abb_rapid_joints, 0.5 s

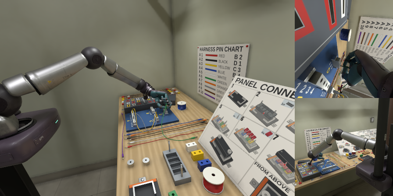R joints -32 75 9 51 -79 73 55, 677 206 50, 0 -82 -57, 100 0 0, 0, tips 13 43 104, 19 59 108, 6 45 63, -10 43 56, -22 41 51. Torso joints 662. Base. Camera 482 -495 405, 13 93 -35, 98 -18 -12
MoveAbsJ [-32.3,75.2,8.6,51.2,-78.7,73.1,55.2], vmax, fine, tool0;
g_MoveTo 0.0;
Set_thumb [13.4,42.6,104.4];
Set_index [19.3,58.9,108.1];
Set_middle [6.4,45.4,62.8];
Set_ring [-10.1,43.0,55.9];
Set_little [-21.8,41.3,51.1];
Set_torso [662.1];
Set_base [0.0,0.0,0.0];

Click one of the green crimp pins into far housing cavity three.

MoveAbsJ [-32.4,75.1,8.6,52.2,-78.7,72.7,55.9], vmax, fine, tool0;
Set_thumb [19.9,58.2,94.9];
Set_index [22.3,41.0,96.1];
Set_middle [6.4,45.5,62.8];
Set_ring [-10.2,43.3,55.6];
Set_little [-21.1,40.4,52.0];
Set_base [-0.1,0.1,0.0];
